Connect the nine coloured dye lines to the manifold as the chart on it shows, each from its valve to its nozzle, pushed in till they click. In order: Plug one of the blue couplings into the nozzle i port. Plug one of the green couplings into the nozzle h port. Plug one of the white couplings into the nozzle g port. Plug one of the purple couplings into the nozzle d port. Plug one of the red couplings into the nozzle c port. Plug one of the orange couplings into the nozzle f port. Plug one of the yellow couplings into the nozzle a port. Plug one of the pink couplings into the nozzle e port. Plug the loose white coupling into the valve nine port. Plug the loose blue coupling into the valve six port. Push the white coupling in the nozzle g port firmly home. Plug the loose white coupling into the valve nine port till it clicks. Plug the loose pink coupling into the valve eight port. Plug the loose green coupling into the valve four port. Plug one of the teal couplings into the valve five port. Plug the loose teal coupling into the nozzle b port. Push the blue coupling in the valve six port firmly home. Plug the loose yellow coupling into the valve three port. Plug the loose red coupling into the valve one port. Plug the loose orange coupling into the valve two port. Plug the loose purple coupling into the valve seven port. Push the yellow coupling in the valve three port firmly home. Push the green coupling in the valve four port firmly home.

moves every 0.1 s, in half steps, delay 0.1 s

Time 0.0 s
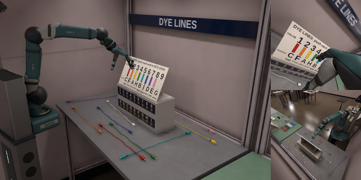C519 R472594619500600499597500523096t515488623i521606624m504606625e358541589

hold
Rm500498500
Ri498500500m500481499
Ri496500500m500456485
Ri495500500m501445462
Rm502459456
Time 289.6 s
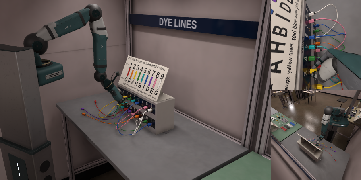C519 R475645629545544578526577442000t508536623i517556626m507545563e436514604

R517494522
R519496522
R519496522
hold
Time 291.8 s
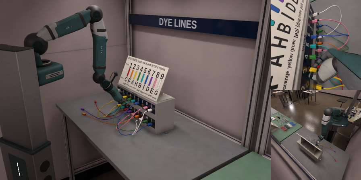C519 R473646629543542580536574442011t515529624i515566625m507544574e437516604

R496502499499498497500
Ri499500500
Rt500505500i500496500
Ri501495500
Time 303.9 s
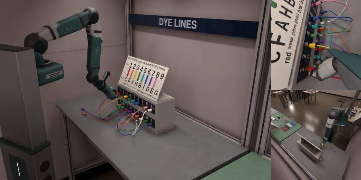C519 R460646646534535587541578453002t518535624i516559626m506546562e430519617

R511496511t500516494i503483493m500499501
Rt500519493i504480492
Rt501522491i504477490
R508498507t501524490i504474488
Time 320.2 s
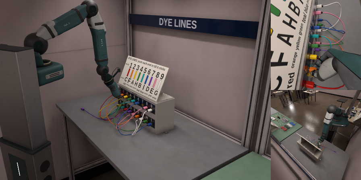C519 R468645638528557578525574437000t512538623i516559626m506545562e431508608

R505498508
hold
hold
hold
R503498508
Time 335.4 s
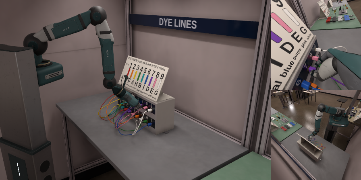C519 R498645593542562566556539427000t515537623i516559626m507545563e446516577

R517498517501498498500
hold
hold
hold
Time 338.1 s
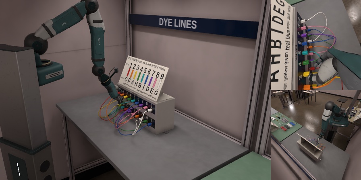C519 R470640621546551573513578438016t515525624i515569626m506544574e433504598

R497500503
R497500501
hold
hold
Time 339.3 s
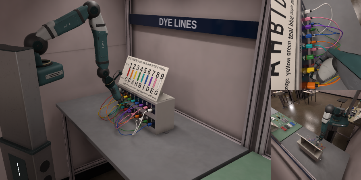C519 R473646629541552574513578438007t515531624i515562625m506544574e434510603

Rt502522492i504478491m500500497
Rt503528489i505473488
Ri504476490m500500497
Rm500500497
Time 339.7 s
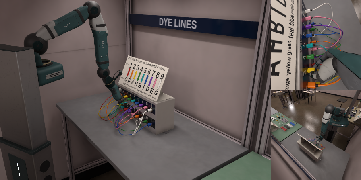C519 R473646629541552574513578438001t515534623i516558624m506544572e434510604

Rm500500497
R500500500i504477489m500500497
Rm500500497
hold
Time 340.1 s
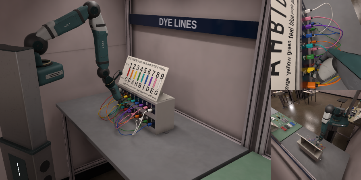C519 R473646629541552574513578438001t515535623i517558625m506544568e434510604

Rt504527488i504475487m500500497
R506498502t504530486i504472485m500500497
R510498506i505472484
R512498509t505530485m500501498
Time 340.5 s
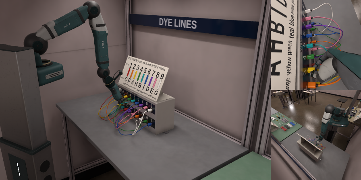C519 R474646629541553574512578438001t515535623i516558624m506544564e434510604

R513498510
R515498510
R515498510
R515500510t506527487i506469484
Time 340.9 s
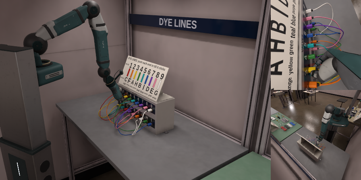C519 R474646630541553574512578438000t513537622i516560624m506545563e434510604

hold
R513500510
hold
Rt508526488
hold
Rt507522491i505473487
R510500506t503510497i502488496
R505500504t500499500i500501500
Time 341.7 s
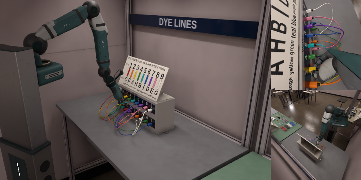C519 R474645630541553574512578438000t513537622i516560624m506545563e434510604

R503500503t500498500i500502500
R500500500
hold
R496500499
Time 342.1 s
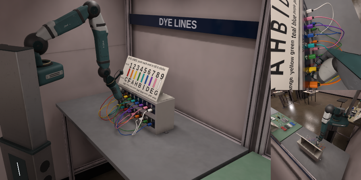C519 R474645630541552574513578438004t512535622i516562625m506545563e434509604

R487496490
R476492478500502500500
R475478460501504496500
R480464447500506494500t500494500i500504500m500500502
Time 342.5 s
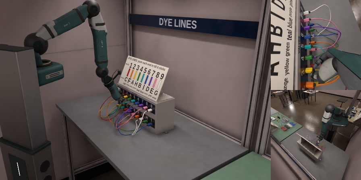C519 R471644627542552574512578438004t512535622i516562625m506545563e434508603

R503460443501508492500t502492501m500499505
R529466443501510487500t502492502i499505501m500499504
R529496458501508492500m500499507
R517528479t501497501m500500504
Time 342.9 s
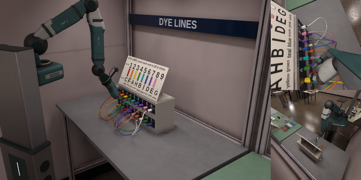C519 R473636614551548571514577438013t514527624i515567625m507544567e434502595

R507530494501502498500m500501504
R501514496m500500502
R501502498500500500500m500500502
Rm500500502
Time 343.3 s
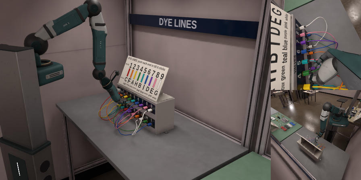C519 R475641613552548571514577438015t515526624i515568626m507544572e437507594

Rm500500502
R500500500
hold
hold
R510510513500498500500t500501501i500499500
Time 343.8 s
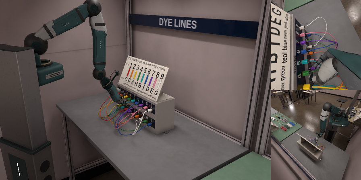C519 R475641613552548571514577438015t515526624i515568626m507543574e437507594

R520520525500496500500t501503500i501495499
R520520527500496500500t500501500i500499500
R517514522500496500500t500506500i500494500
R513512516
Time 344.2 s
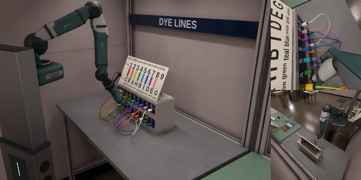C519 R478644617550548572515577438012t515527624i515565625m507543574e438510596

R510510513500498500500i500494500
R505506508t500505500i501494500
Rt500505500i500499500
Rt501506498i501493498
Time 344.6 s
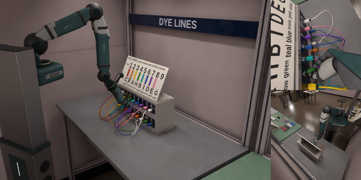C519 R480646619549548573516577438005t515532625i515560626m507543574e439512597

Rt502518494i503481493m500500498
Rt503528488i505471487m500500497
Rt504530487i506470486m500500497
Rm500500497
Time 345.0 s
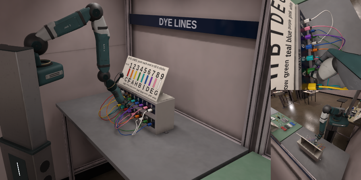C519 R480646620549548573516577438002t515534624i516558625m507544572e439512597

Rm500500497
Rt504530487i506471486m500500497
Rt504531487m500500497
Rt505534484i507468483m500500497
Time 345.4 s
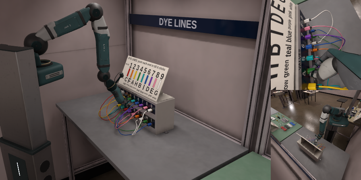C519 R480646620549548573516577438001t515534625i516557625m507544568e439512597

R503498503t505536482i507466481m500500497
R505496504t505537482m500500497
R507498505m500500497
R510498508
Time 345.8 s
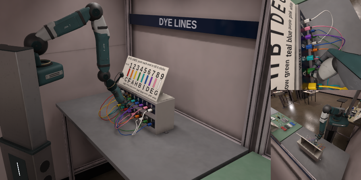C519 R480646620549548573516577438001t514535624i516557626m507544565e439512597

R513498511500498500500m500501498
R515498512
R513498511
R515500512
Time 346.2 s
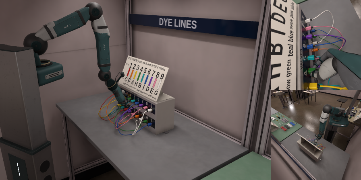C519 R480646620548549573515577438000t512535624i516557626m507545562e438512597

R515500512
hold
hold
R510500508t507532485i506468483m500500501
R504500506t506517493i503482492m499500504
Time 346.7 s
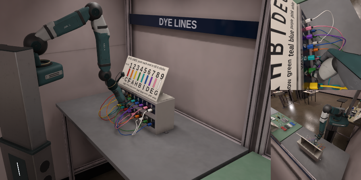C519 R481646620548549573515577438000t511536624i516557626m507545562e438512598

R500498504t504500499i500500498m499499509
R499498502t504493501i499507500m500499506
Rt504493501m500500504
R494498498t503493501i499506500m500500502
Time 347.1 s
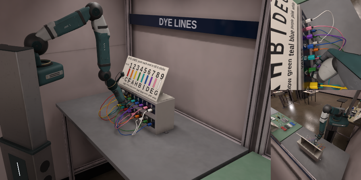C519 R481645621548549573516577438005t514532624i516562625m506544570e438511598

R482494485500502500500t500498500m500500502
R469486471500504500500i499504500m500500502
R464464456500504500500m500500502
R466444444497504497500t500494500i500508500
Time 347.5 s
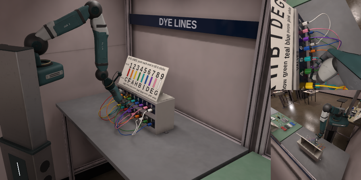C519 R476643616550549572515577438011t515529624i515566625m506544572e438509596

R485438428491502495500t500482500i500517500m500500502
R507442415487500495500t500476500i500521500
R521458401482500495500
R529476393481500495500t500490500
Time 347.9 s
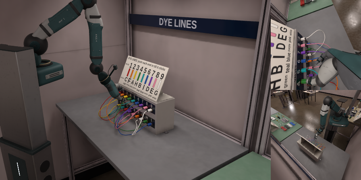C519 R474630599552552567517571432039t515510625i515585626m506544574e433497585

R535482389479500494500
R533484386478498496500
R532484386477498498500
R532486384477498498500
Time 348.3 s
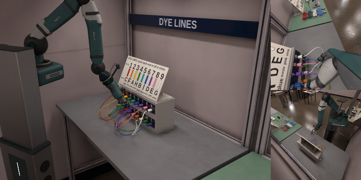C519 R481626575553560559520559422048t515504625i515589625m506544574e432493569

R534486385477496499500
R534484385478494502500
R533484382478494502500
R530484383478494502500
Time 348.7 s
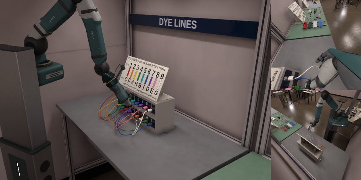C519 R489623551551570550523545414048t515504625i515589625m506544574e429491556

R530484385481496504500
R529486391486500503500
R524490406491504501500
R516492427496506500500
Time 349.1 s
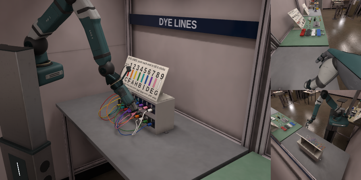C519 R495620527548577542524535409048t515504625i515589625m506544574e427491545

R508494458
R499498485498502499500
R497500497
hold
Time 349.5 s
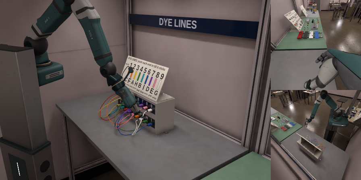C519 R497620520549577540522533408048t515504625i515589625m506544574e426492541

hold
hold
R500500500
hold
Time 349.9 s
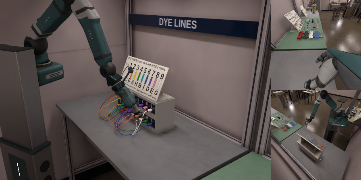C519 R497620520549577540522533408048t515504625i515589625m506544574e426492541

hold
hold
hold
hold
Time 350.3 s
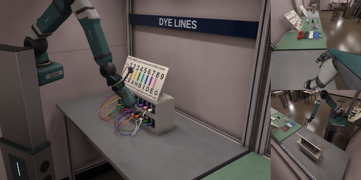C519 R497620519549577540522533408048t515504625i515589625m506544574e426492541

done
